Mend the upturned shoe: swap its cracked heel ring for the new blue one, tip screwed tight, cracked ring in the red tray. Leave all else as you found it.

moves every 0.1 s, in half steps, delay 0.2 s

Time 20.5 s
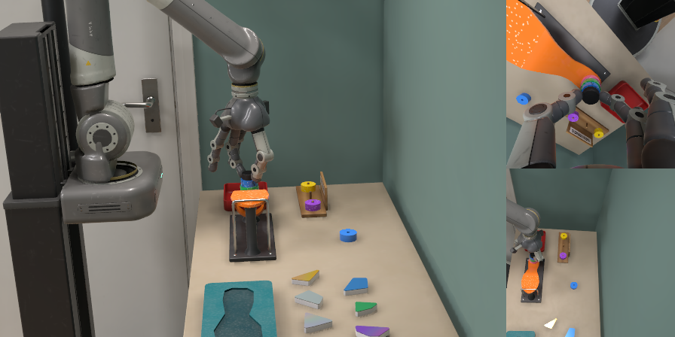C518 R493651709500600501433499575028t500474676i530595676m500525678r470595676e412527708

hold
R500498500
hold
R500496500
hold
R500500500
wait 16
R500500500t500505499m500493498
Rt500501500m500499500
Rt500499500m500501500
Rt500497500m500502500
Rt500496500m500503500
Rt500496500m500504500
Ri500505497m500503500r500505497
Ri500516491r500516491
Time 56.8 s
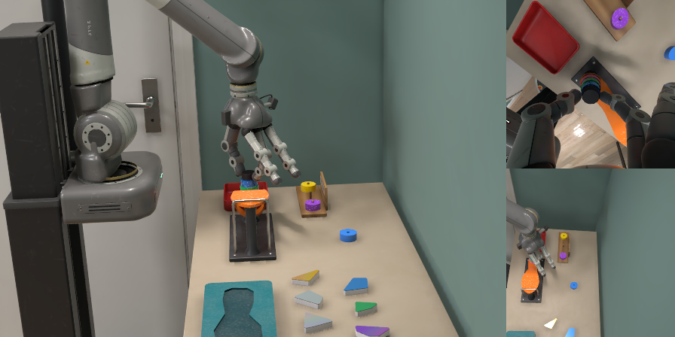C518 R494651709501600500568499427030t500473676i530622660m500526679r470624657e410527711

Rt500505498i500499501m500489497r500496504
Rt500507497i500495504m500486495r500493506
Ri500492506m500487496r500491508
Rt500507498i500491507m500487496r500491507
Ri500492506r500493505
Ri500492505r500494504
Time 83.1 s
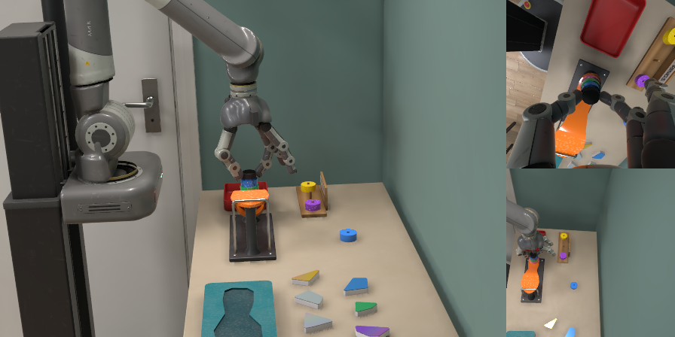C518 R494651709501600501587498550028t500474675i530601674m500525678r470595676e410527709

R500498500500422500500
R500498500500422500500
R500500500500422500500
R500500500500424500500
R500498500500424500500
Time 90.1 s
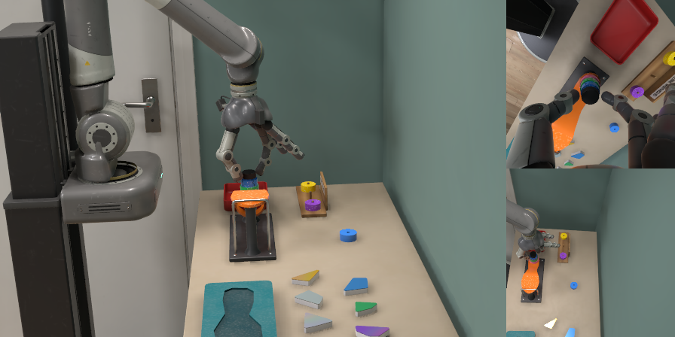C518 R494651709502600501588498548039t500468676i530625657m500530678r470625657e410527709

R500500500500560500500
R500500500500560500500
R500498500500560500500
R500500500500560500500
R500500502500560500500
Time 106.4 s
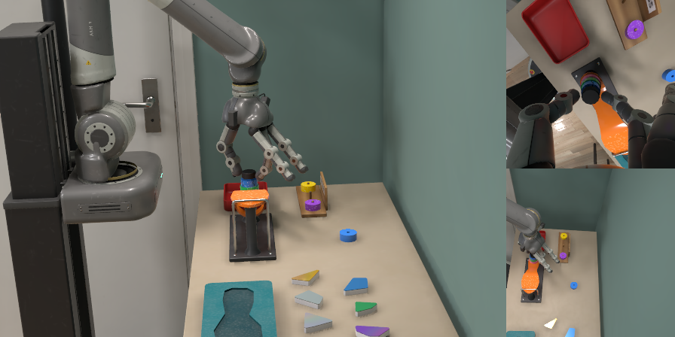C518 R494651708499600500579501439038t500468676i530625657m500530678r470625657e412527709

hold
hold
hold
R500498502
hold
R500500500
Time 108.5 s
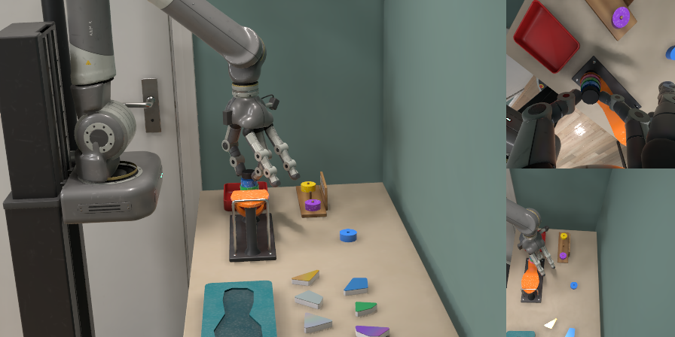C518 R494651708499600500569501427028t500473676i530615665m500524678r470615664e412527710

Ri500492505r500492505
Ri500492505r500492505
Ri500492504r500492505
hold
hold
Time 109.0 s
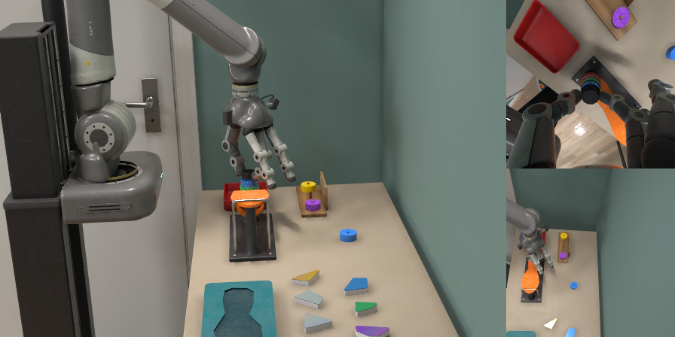C518 R494651708499600500569501427028t500473676i530603673m500524678r470603672e412527710

R500498500500496500500i500495502
R500498500500482500500
R500500500500472500500
R500500500500470500500
R500498500500470500500
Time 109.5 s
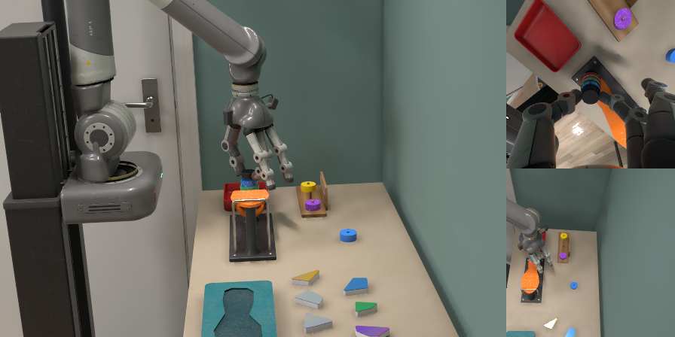C518 R494651708499600500575501434028t500473676i530595676m500524678r470599675e412527709

R500498500500470500500
R500500500500470500500
R500500500500470500500
R500498500500470500500
R500498500502470500500
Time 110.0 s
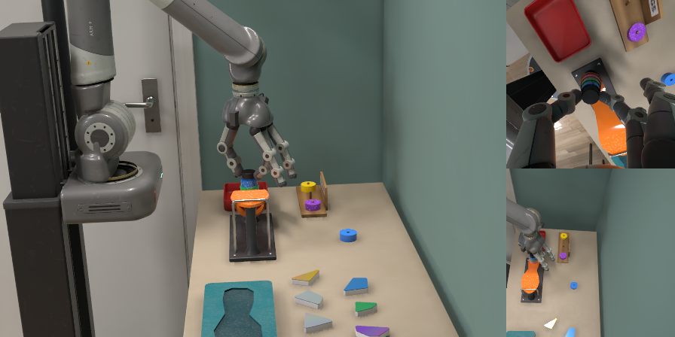C518 R494651708499600500591501458028t500473676i530594676m500524678r470599675e412527709

R500500500502470500500
R498500500500470500500
R498498500500470500500
R500498500500470500500
R500500500500470500500
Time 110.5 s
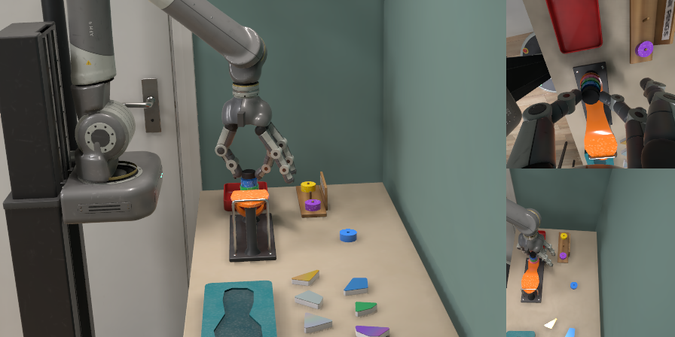C518 R494651709499600500599501486028t500473676i530594676m500524678r470599675e412527709

R500500500500470500500
R498498500500470500500
R498498500500470500500
R500500500500476500500
hold
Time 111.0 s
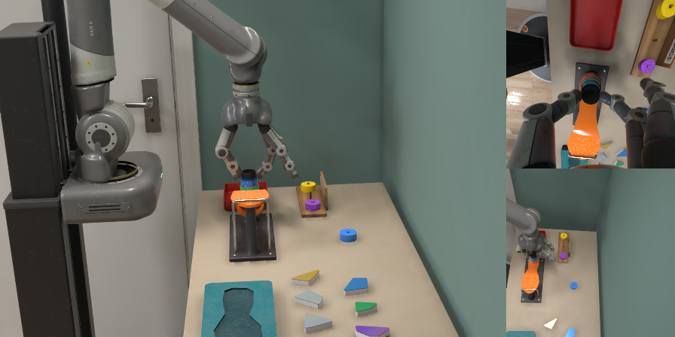C518 R494651709499600500599501515028t500473676i530594676m500524678r470599675e412527709

hold
R498498500502496500500
R498498500502472498500
R500500500500444498500
R500500500500430500500
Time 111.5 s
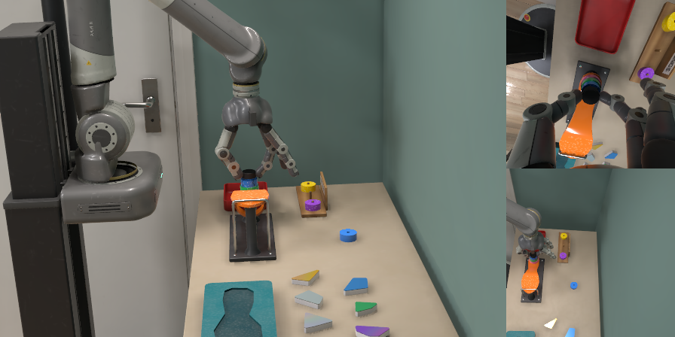C518 R494651709499600501596501527028t500473676i530594676m500524678r470599675e412527708

R500498500500426500500
R500498500502426500500
R500500500502428500500
R500500500500428500500
R498498500500428498500
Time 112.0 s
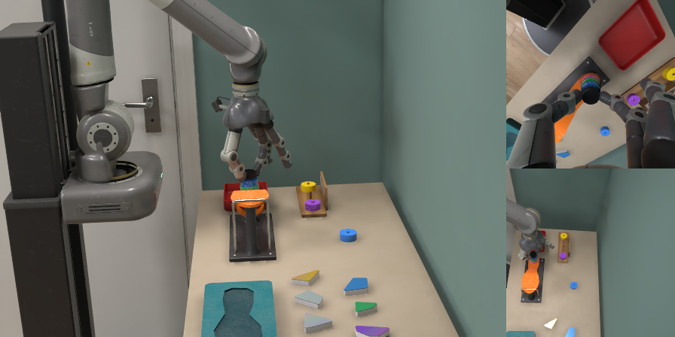C518 R494651709499600501559499581028t500473676i530594676m500524678r470599675e412527708

R500498500502428498500
R500500500502428500500
R500500500500428500500
R500498500500428500500
R500498500502426500500
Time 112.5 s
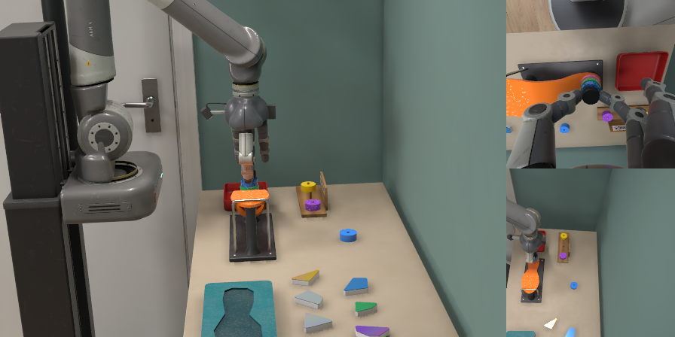C518 R494651709499600501494498600027t500473676i530594676m500524678r470599675e412527707

R500500500502426500500
R498500500500432498500
R500500500500456498500
hold
hold
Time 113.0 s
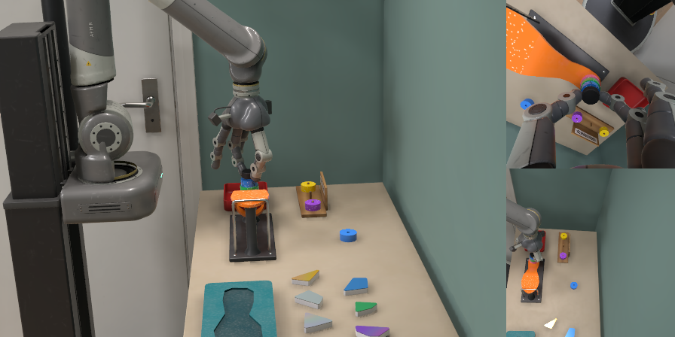C518 R493651709499600501434498575027t500473676i530594676m500524678r470599675e412527707

hold
R500500500500500500500
hold
R500498500
hold
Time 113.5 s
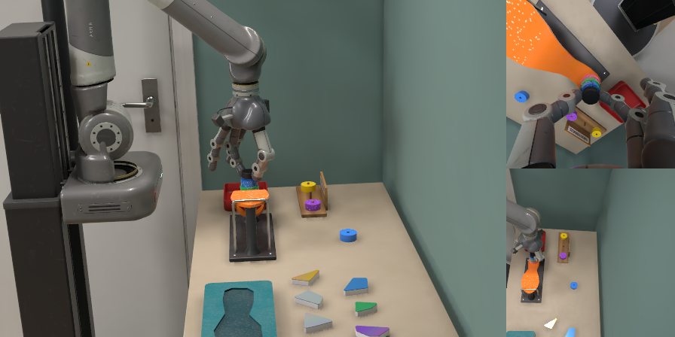C518 R493651709499600502431498573027t500473676i530594676m500524678r470599675e412527707

R498498500
R498498500
R500496500
hold
R500498500
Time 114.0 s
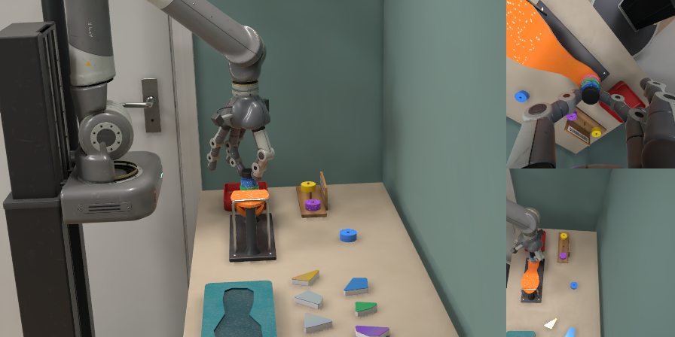C518 R493650709499600502431498573027t500473676i530594676m500524678r470599675e411527707

R500498500
hold
R500498500
R500498500
R500498500
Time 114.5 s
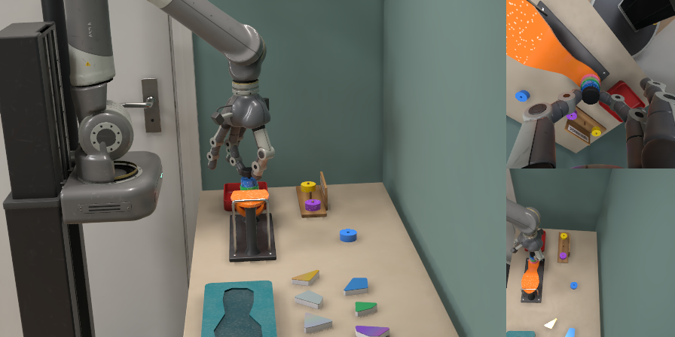C518 R493650709499600502431498573027t500473676i530594676m500524678r470599675e411527707

hold
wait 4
R500492498
R500486498
R500480498
R502478500
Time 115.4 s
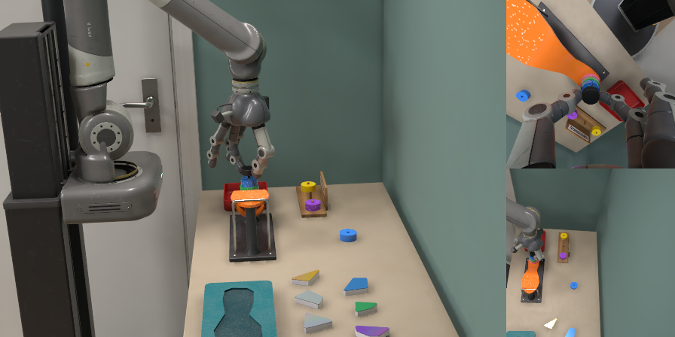C518 R493648709499600502431498573027t500473676i530594676m500524678r470599675e410527706

R502476502
R500476502
R500478500
R500484500
R502492500
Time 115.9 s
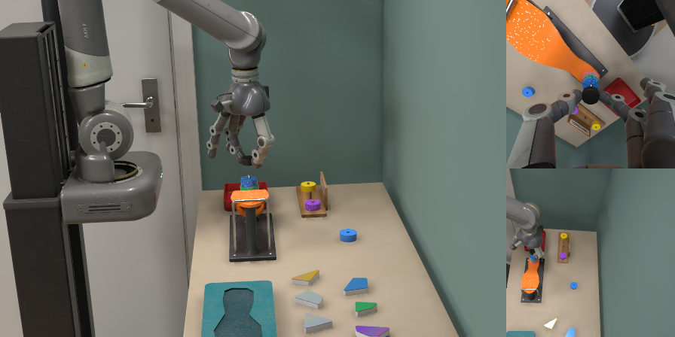C518 R493642709499600502431498573027t500473676i530594676m500524678r470599675e407527706

hold
R500500500
hold
R502500500
R513498493
R527498485
R538500480
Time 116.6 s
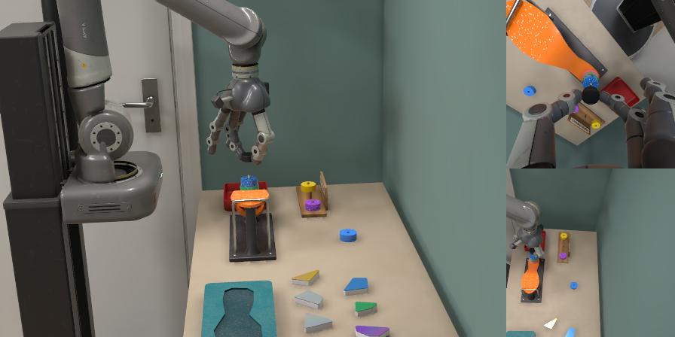C518 R494640709499600502431498573027t500473676i530594676m500524678r470599675e407527706

R542502478
R546500473
R549498467
R549498465
R547500463
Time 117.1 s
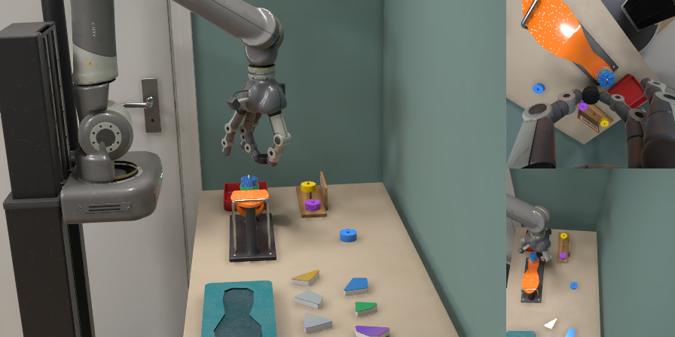C518 R505640702499600502431498573027t500473676i530594676m500524678r470599675e420527707

R544504459
R546508453
R547512445
R548516441
R548522441498502498500
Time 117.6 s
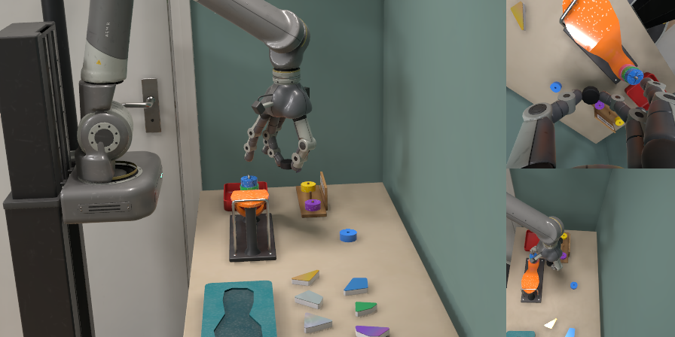C518 R518641691499600502431498573027t500473676i530594676m500524678r470599675e434529708

R546526441
R543528445
R537532450
R528536457e540518474
R521542466e531516469
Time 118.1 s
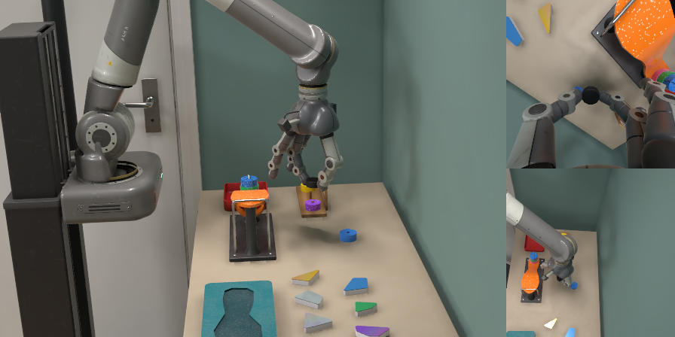C518 R531648675499600501432498573027t500473676i530594676m500524678r470599675e451534705

R515548468e531516473
R513556473e532518477
R512560477e529520471
R508558481500500498500e524518463
R505552487e517516466
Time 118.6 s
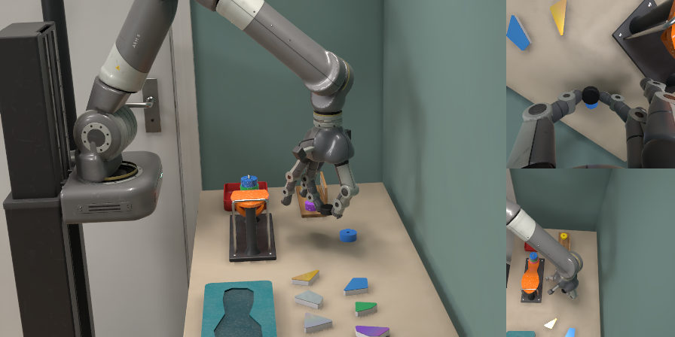C518 R536662666499600501432498573027t500473676i530594676m500524678r470599675e461540697

R502548496e513514473
R500540500e512512475
R502530498e508508483
R500518498
hold
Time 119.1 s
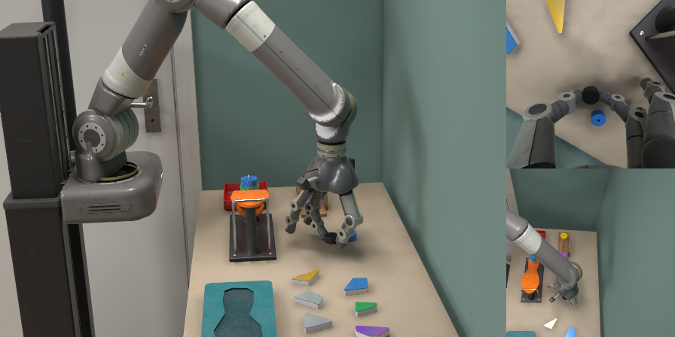C518 R537674664499600501432499573027t500473676i530594676m500524678r470599675e465544690

R500500500
R500500500
hold
hold
R498502500
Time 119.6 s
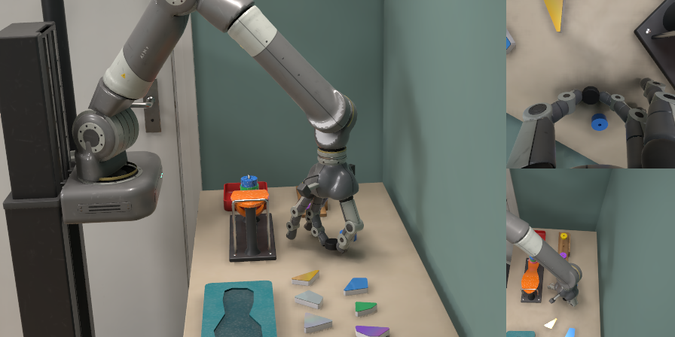C518 R537677663500600501432499573027t500473676i530594676m500524678r470599675e466544689

R498504500
R500506500
R500506500
R498504502
R498504502
R500504500
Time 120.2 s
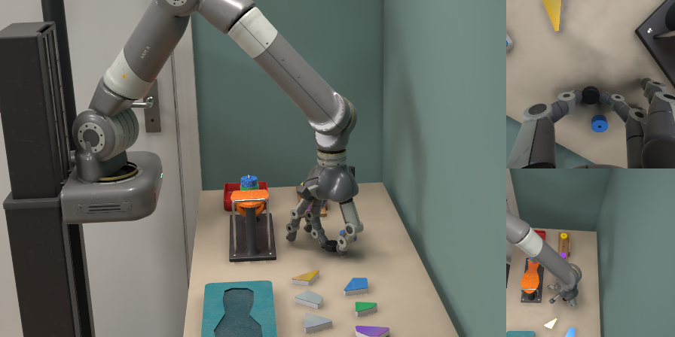C518 R537678664499600501432499573027t500473676i530594676m500524678r470599675e466545689

R500506500
R500506500
hold
R500500500
hold
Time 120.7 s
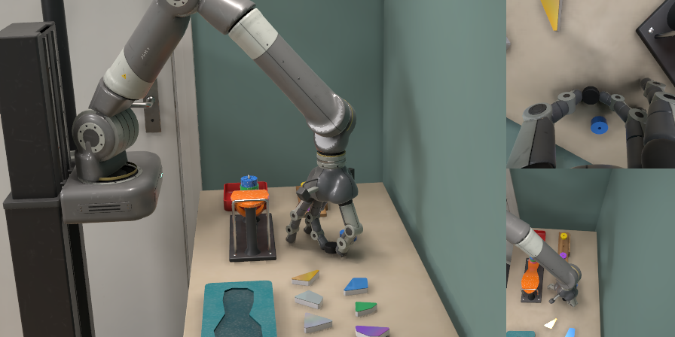C518 R537679664500600501432499573027t500473676i530594676m500524678r470599675e467545688

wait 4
Rt500503499m500493498
Rt500501500m500499500
Rt500498500m500501500
Rt500497500m500503500
Rt500496500m500503500
Rt500491500i500509496m500508500r500507496
Rt500487500i500517491m500510500r500514491
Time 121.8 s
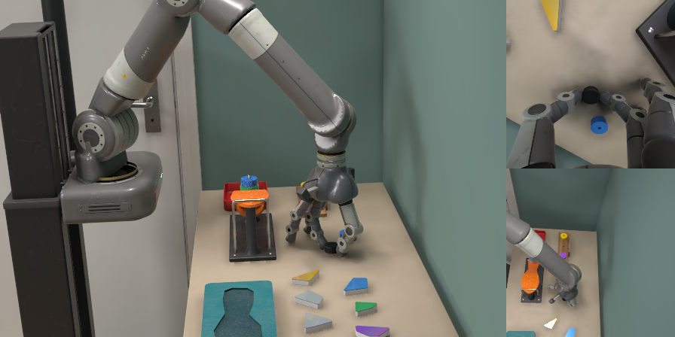C518 R537679664500600501432499573032t500471676i530594676m500527678r470599675e467545688

Rt500487500i500517490r500515490
Rt500493500i500516489m500505500r500515490
Rt500499500i500514490m500503500r500513490
Rt500502500i500510492
Ri500506495r500505495
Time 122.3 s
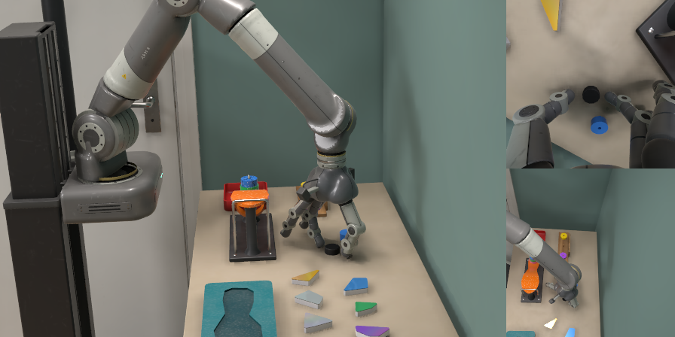C518 R537679664500600501432499573055t500458676i530613666m500537678r470615665e467545688

hold
Rm500501499
Ri500505496r500501499
Rm500500499
Ri500502498m500499500
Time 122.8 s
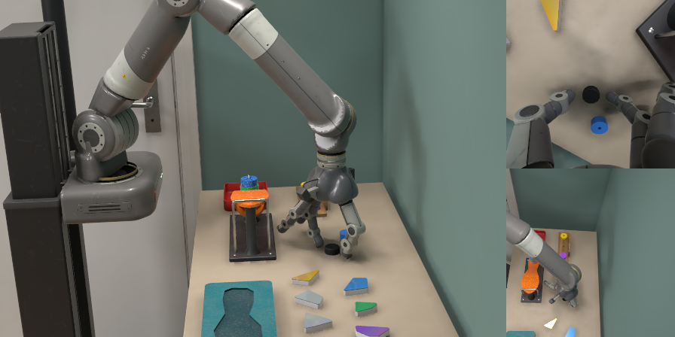C518 R537679664500600501432499573055t500460676i530622659m500538678r470624657e467545688

hold
hold
R498482500
R496464500
R496454502
R498454502
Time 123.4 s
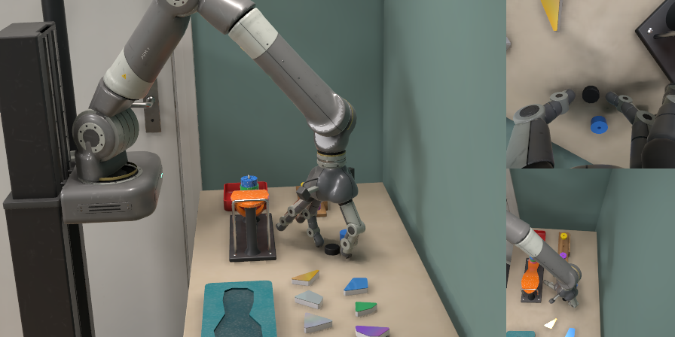C518 R537676664500600501432499573054t500460676i530624657m500538678r470624657e465543689

R498452502
R495448507500500500500
R491442515
R488438523
R483442532
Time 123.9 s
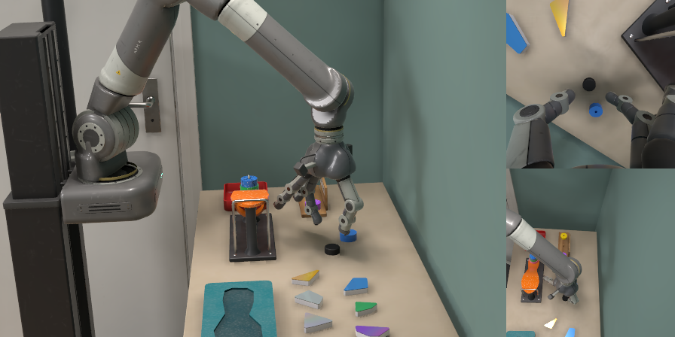C518 R535663665500600501432500573054t500460676i530624657m500537678r470624657e457538693

R476448539
R472456541
R470462541
R466466546
R461466552
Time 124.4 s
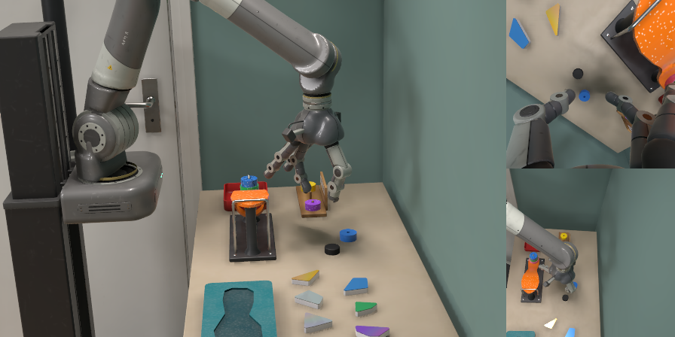C518 R530649673500600501432500573054t500460676i530624657m500537678r470624657e447533698

R457468557500500500500
R453472557
R451480555
R453488551
R453494549
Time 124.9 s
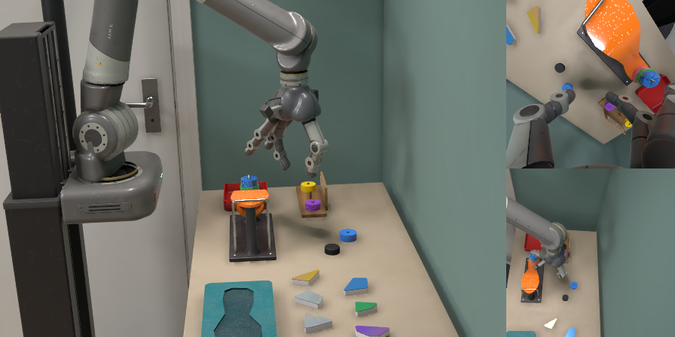C518 R518640689501600500432501573054t500460676i530624657m500537678r470624657e428528706

R450498547
R446502546
R444504544
R449504535
R456504526
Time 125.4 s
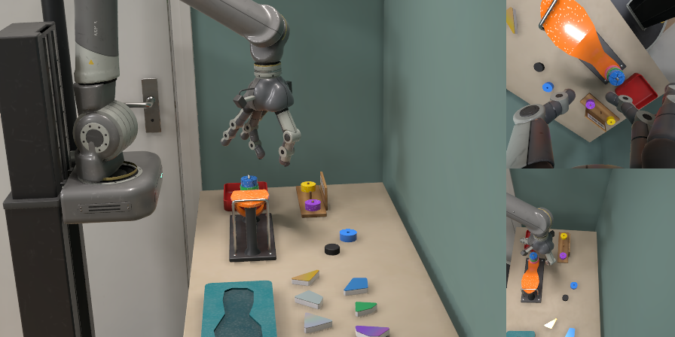C518 R504639703501600500432501573054t500460676i530624657m500537678r470624657e413527710

R468512519
R475524513
R483534508
R488538505
R494524503
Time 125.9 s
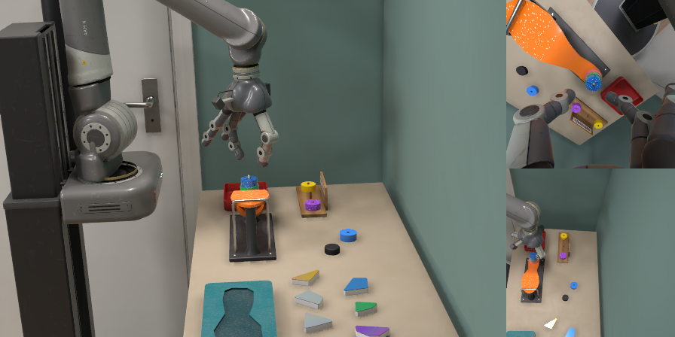C518 R494643708501600500432500573054t500460676i530624657m500537678r470624657e407527712

hold
hold
R500500500
hold
R500504500t500502500m500498500
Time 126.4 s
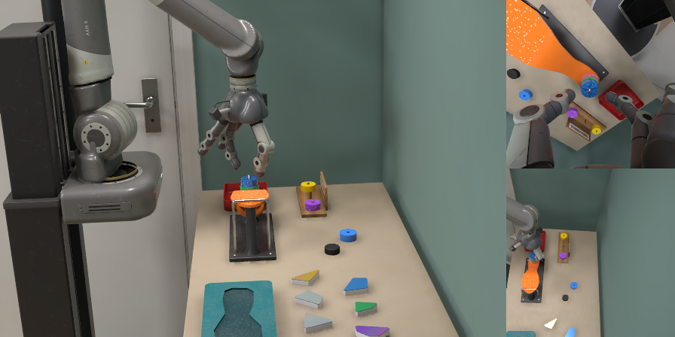C518 R493647709500600501432500573054t500460676i530624657m500537678r470624657e408527712

R502510500t500505499i500496503m500494499r500498502
R504516498t500502500i500500499m500499500r500501500
R504520496m500501501
R502522496t500499500i500503498
R502522498t500499500i500501500
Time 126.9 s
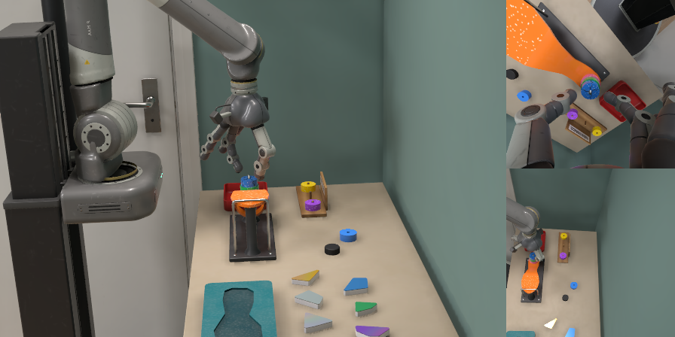C518 R493651709500600501432500573049t500463676i530623658m500535678r470625657e411527711

R502518500i500500501
R500516502
R500514502
R500506500i500501499
hold
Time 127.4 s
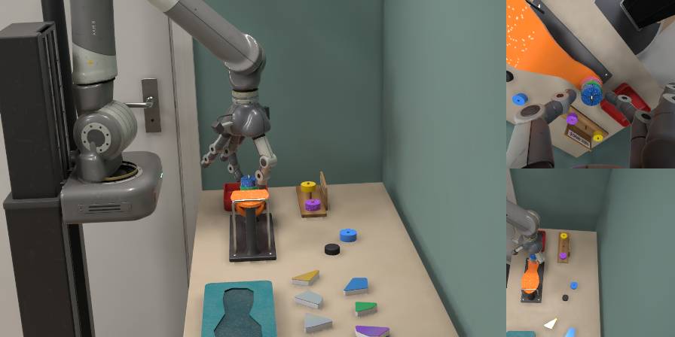C518 R494656709500600501432500573051t500462676i530623658m500536678r470625657e415527710

hold
hold
Rt500505500m500495500
hold
Rm500495500
Rt500505500m500495500
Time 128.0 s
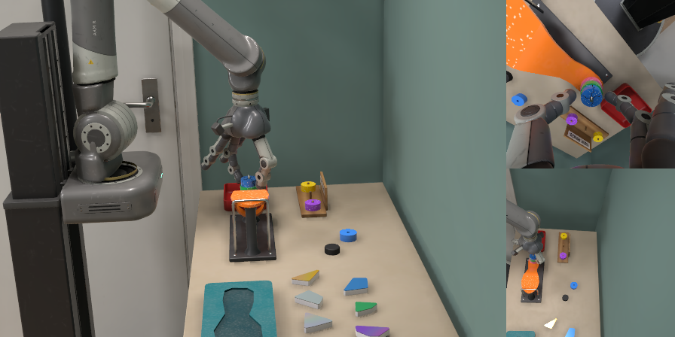C518 R494656709500600501432500573047t500464676i530623658m500534678r470625657e415527710

Rt500505500m500495500
Rm500495500
Rt500504500m500499500
Rt500504500
Rt500501500i500501499m500496499
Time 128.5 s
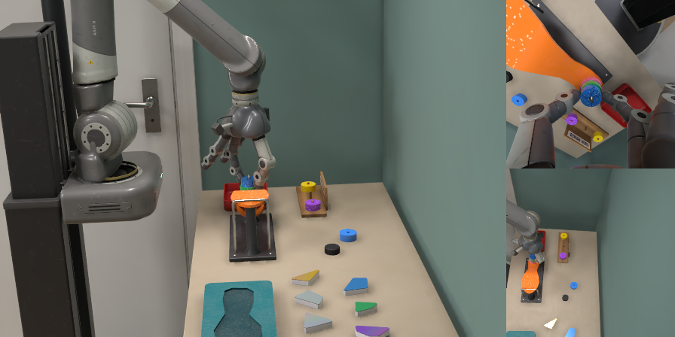C518 R494656709500600501432500573035t500471676i530623658m500529679r470625657e415527710

Rt500503499i500499500m500490497r500498502
Rt500505498i500495504m500486496r500493506
Rt500507498i500492506r500491508
Ri500493505m500487496r500492507
Ri500496503r500492506
Ri500499500r500492506
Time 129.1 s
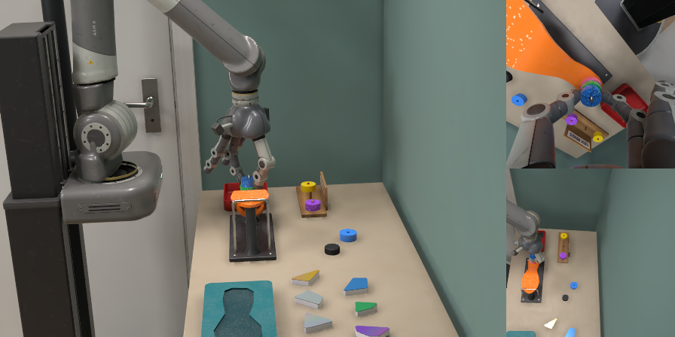C518 R493656709500600501432500573032t500472676i530612668m500527678r470618663e415527710

Ri500501499
hold
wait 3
R500498500
R500496500
R500492500
